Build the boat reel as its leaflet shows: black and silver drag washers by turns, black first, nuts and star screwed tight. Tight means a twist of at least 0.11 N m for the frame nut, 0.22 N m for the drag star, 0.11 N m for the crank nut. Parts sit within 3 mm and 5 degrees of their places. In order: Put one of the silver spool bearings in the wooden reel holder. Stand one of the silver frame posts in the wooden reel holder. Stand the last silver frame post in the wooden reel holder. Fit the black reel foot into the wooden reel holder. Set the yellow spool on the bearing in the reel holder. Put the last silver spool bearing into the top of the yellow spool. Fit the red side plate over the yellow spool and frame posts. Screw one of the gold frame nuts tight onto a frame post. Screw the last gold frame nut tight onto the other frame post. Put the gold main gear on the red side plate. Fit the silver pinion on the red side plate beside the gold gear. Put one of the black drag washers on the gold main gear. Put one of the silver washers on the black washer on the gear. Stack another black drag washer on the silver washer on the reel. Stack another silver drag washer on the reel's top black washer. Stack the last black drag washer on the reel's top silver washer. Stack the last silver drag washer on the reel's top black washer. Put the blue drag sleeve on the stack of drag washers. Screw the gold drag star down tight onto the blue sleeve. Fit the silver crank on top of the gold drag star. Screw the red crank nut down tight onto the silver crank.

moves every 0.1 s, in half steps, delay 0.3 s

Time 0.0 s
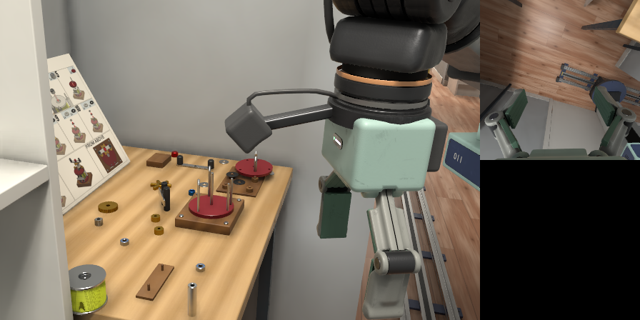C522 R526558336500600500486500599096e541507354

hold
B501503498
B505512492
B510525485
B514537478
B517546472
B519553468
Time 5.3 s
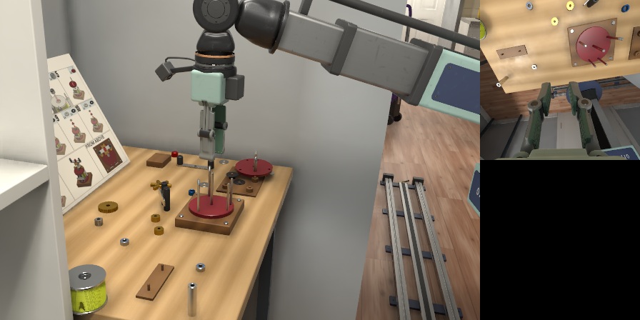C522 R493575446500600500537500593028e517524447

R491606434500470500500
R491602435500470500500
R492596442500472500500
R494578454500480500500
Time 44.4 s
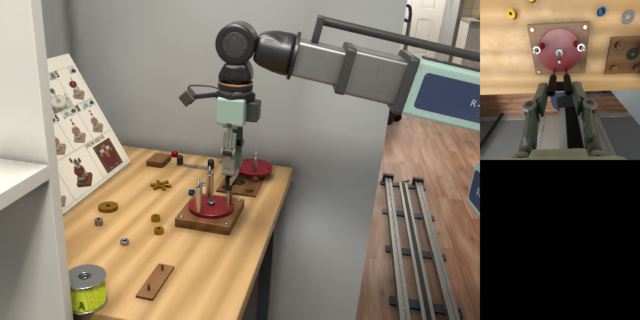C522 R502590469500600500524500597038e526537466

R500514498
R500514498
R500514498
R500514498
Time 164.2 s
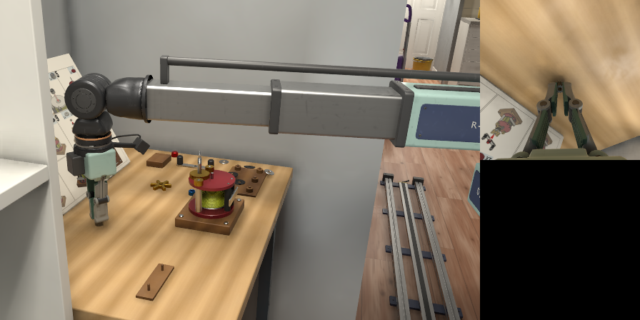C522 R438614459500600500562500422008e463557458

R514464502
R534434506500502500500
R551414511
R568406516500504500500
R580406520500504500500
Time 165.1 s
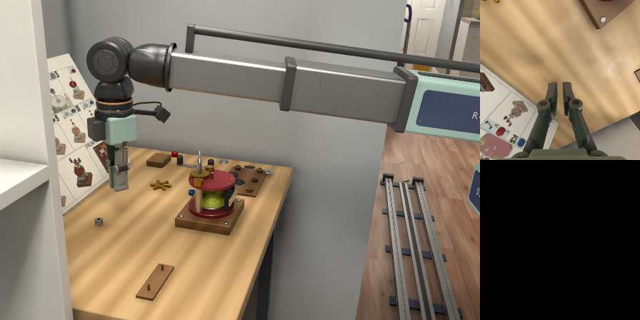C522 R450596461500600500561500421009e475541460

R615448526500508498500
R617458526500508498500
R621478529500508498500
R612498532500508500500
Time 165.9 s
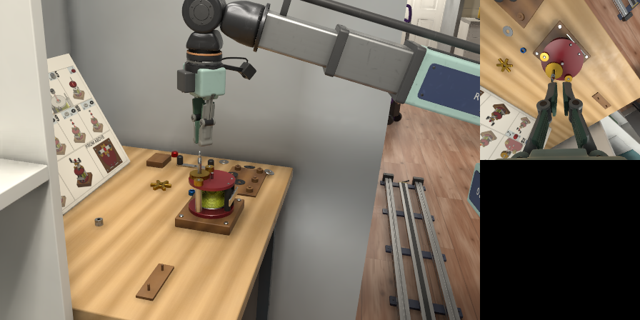C522 R489577470499600500554500416009e514526467

R489524496
R494510497
hold
hold
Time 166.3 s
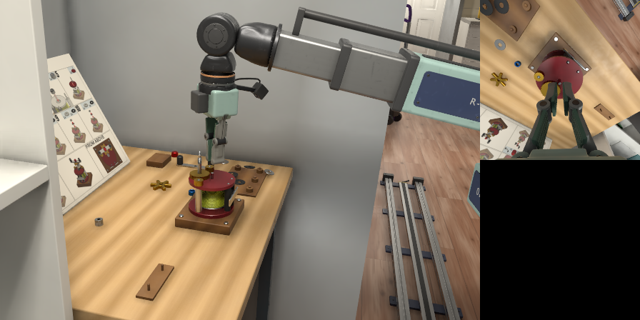C522 R492587471499600500552500414009e517535468

hold
R500466500500500500518
R496432499500498500500
R482400497
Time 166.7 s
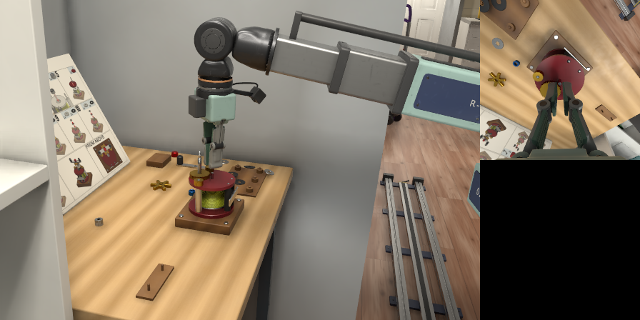C522 R492589471499600500551500414009e517536468

R463394494500496500500
R434416484500494498500
R407452476500490498500
R391500471500490498500
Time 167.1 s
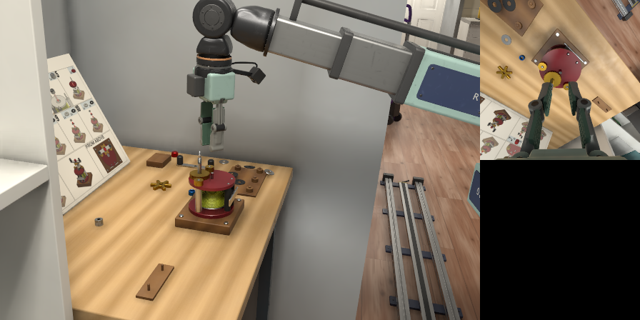C522 R490577471499600500552500415027e516527468

R387536470500490500500
R395562474500492500500
R403576475500492502500
R411584476500492502500
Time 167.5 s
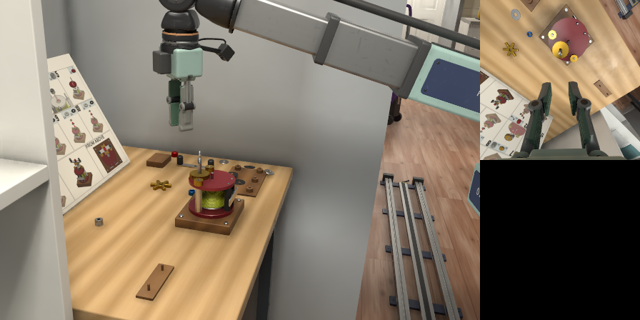C522 R474570467500600500557500418027e501518465

R414588479498492502500
R418596480498492500500
R422600480500492500500
R428598483500492500500
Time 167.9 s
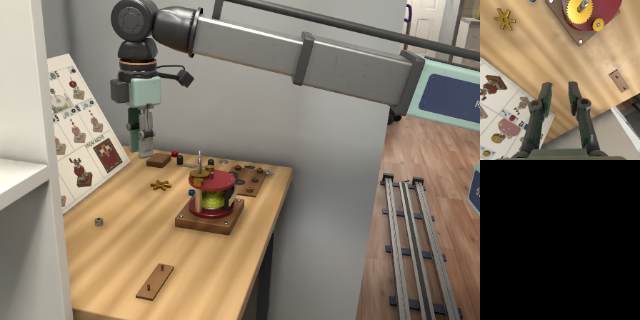C522 R457583462500600500561500421027e483528462

R435590487500494502500
R453574492500496502500
R471554493
R489530496
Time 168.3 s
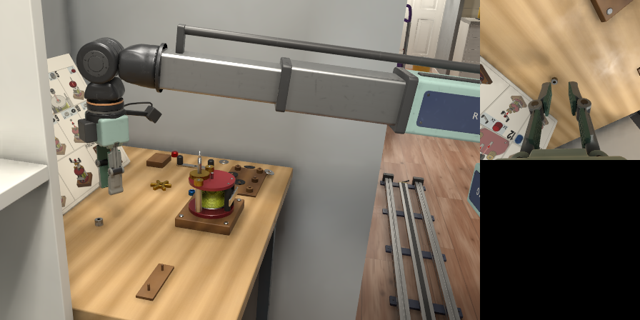C522 R443600459500600500565499424027e469543459

hold
hold
hold
R502506502
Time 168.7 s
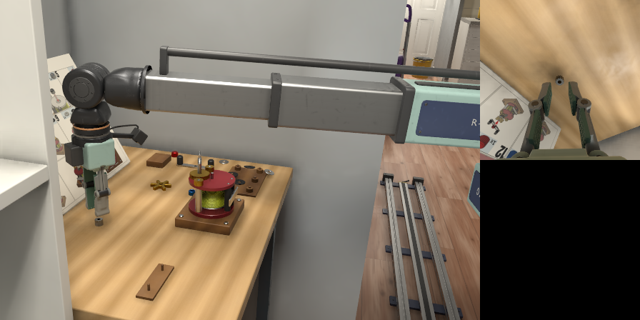C522 R438609458500600499565500424027e463553458

R502514502
R502522502
R502526502
R502522502
R500514500
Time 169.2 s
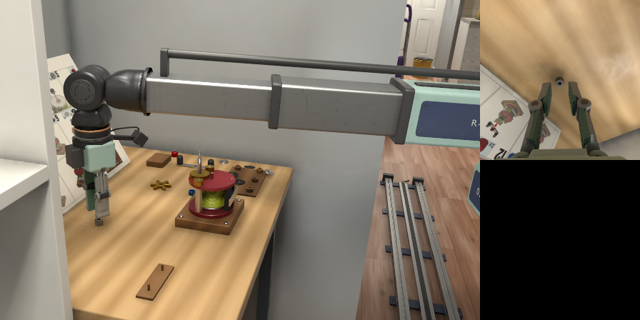C522 R438611459500600499565500424027e463554458

R500506500
hold
R500502500500500500483
hold
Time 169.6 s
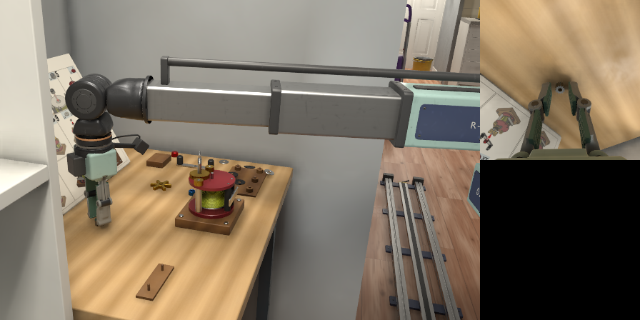C522 R438614459500600499565500424027e464557458

hold
hold
hold
hold
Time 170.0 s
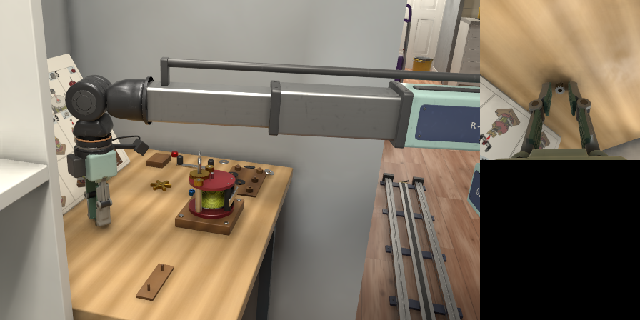C522 R438615459500600499565500424021e464558458

R502496500500500500497
R508480501500500500497
R515460505500500500497
R535434508500502500497
R553416511500502500497
R571408514500504500497
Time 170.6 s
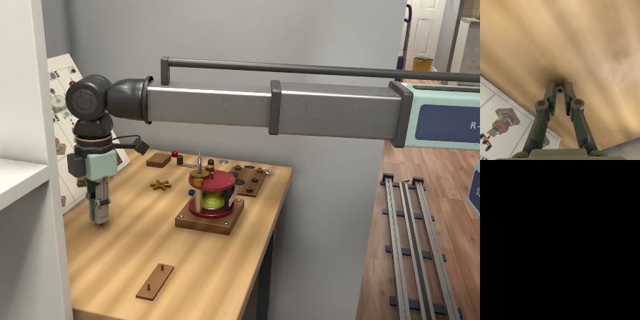C522 R439614459500600499565500424012e464557458

R580408518500506500505
R588414521500508498500
R595418525500508498500
R599428525500508500500
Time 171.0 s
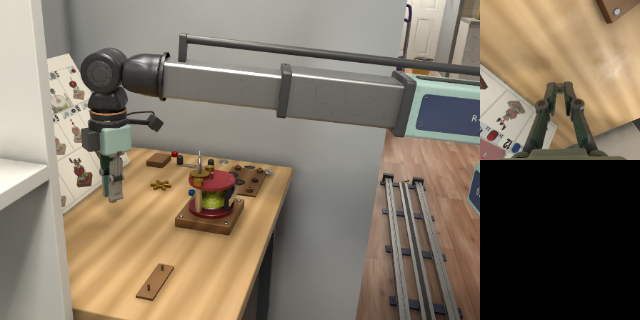C522 R447601461499600499565500424012e472545460

R605438524500508500500
R610446523500510500500
R616456522500510498500
R620476525500510498500
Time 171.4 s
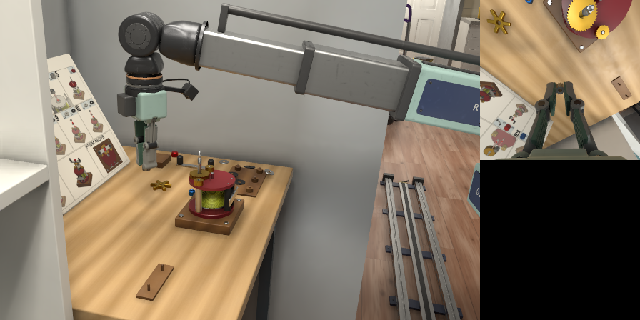C522 R463586465499600499561500421012e488532463

R615500526500510498500
R578538520500510498500
R533564508500508500500
R498566500
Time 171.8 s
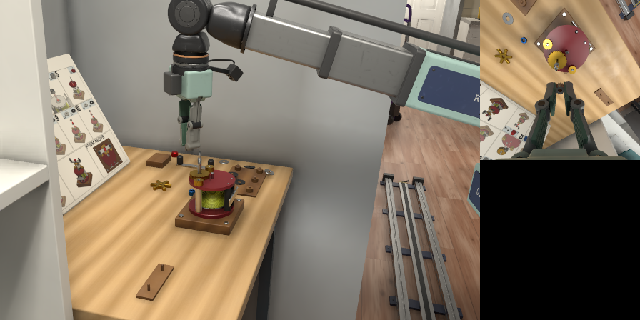C522 R483578468499600499556500417012e508526466

R488550498
R490526498
hold
hold
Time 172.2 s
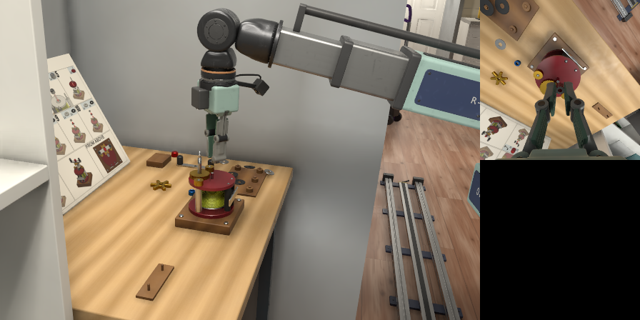C522 R493586471500600499552500414012e518533468

hold
hold
R500498502
R501496504
R501500504
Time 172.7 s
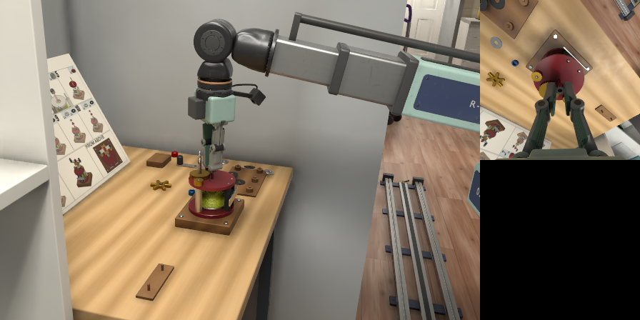C522 R491589470499600499552500414012e516536468

R499506504
R500512502
R498514502
R500514500
R500514500
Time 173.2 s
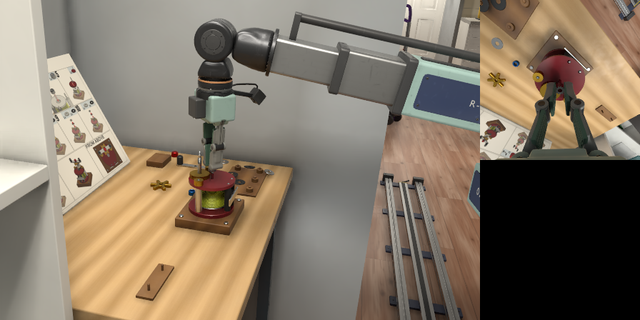C522 R492589471499600499552500414012e517536468

R498516500
R498512500
hold
hold
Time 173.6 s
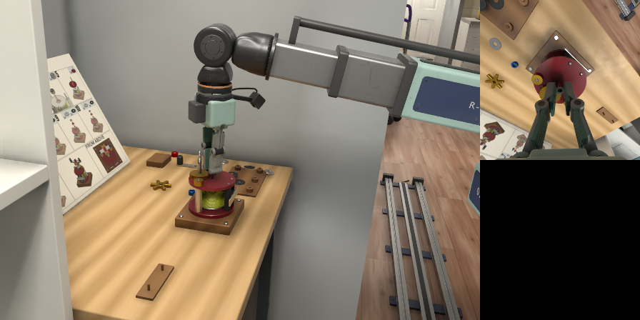C522 R492592471499600499552500414012e516538468

hold
R498500500500500500514
R498500500500500500507
hold
hold
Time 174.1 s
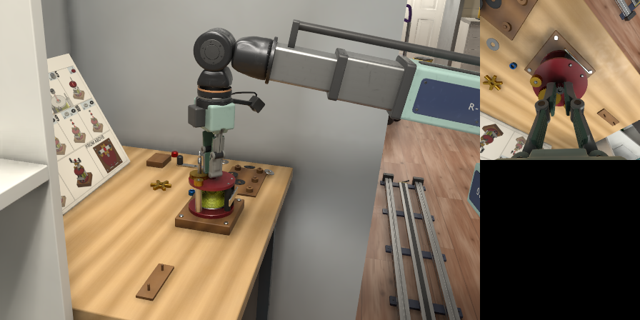C522 R491593471500600499552500414012e516540468

R502496502
R504480511500502500500
R505466527500506500518
R513472563500514500500
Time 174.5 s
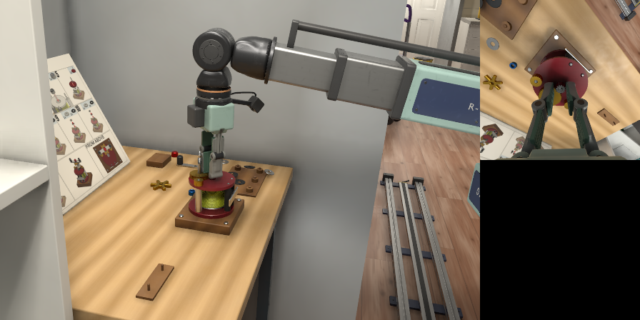C522 R491593471500600499552500414019e516540468

R520492597500522500500
R525518616500528500500
R526536620500530500500
R524550618500530500500
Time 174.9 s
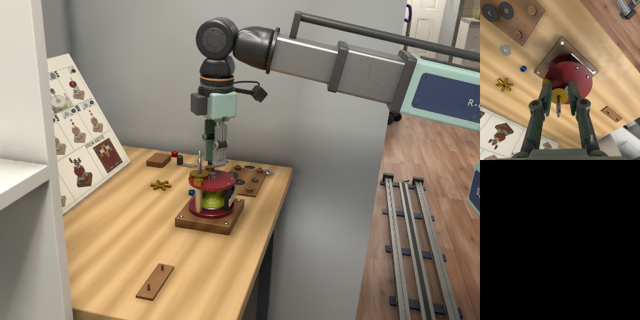C522 R493589478499600499547500412035e517536472

R522558618502530498500
R521564613502528498500
R522566605502526498500
R519558580500518500500
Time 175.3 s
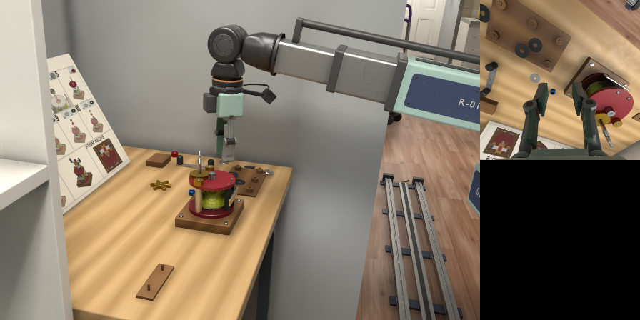C522 R497595499499600499530499405037e521540490

R513546555500512500500
R505528527
hold
hold
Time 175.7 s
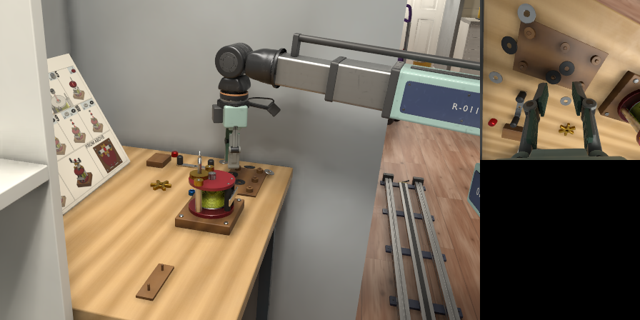C522 R501606516500600499516499401037e524550506

hold
R500508498502500500500
R498514498
R498522498
R498524500
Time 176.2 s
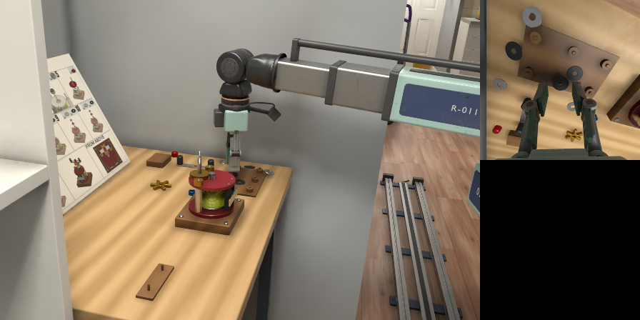C522 R501609519500600499515499401037e524553509

R500520500
R500512500500500502500
hold
hold
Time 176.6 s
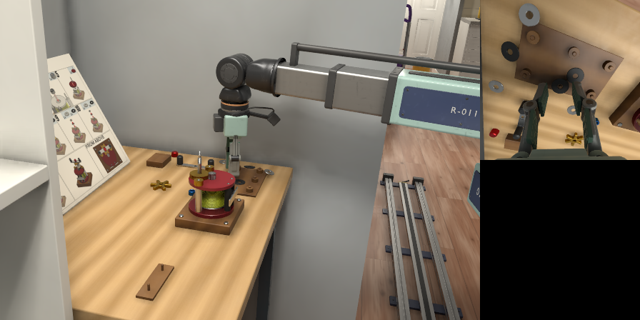C522 R501612518500600500515500401037e524555508

hold
R500500500500500500484
hold
hold
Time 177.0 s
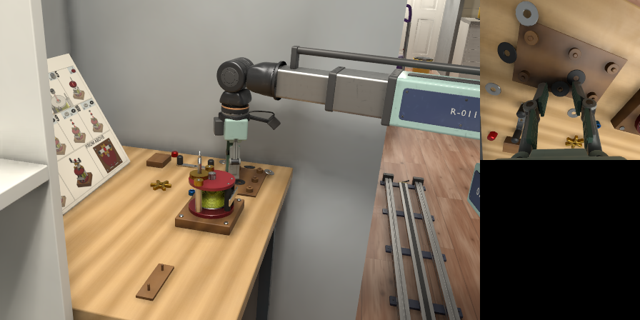C522 R501614518499600500515500401037e525557508

hold
hold
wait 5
R500500500500500500494
hold
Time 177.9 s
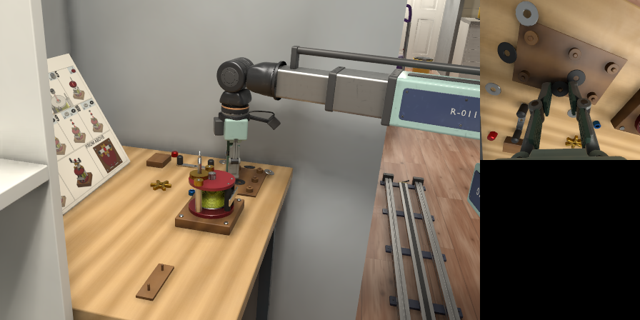C522 R501614518499600500515500401026e525557508

R500498502
R500496502
R500490500
R500484500
R500480500
